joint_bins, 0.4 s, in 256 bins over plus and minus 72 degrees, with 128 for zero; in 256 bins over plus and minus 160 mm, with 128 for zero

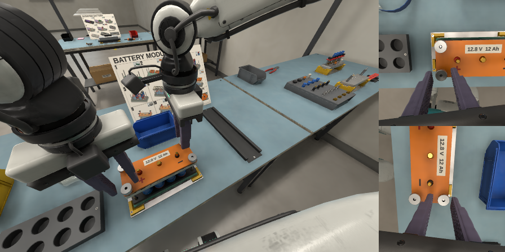R joints 139 19 -123 109 -48 67 152, 379 -69 136, 1 0 -100, 99 10 1, 36. L joints 101 31 -76 127 -70 100 -62, 294 89 137, 0 0 -100, 33 -94 0, 36. Torso joints 305. Base. Camera 148 -23 426, 68 -20 -71, -28 -96 0

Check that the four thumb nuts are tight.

121 138 141 137 118 136 74 71 133 131 121 121 127 125 188 73 128 128 128 128
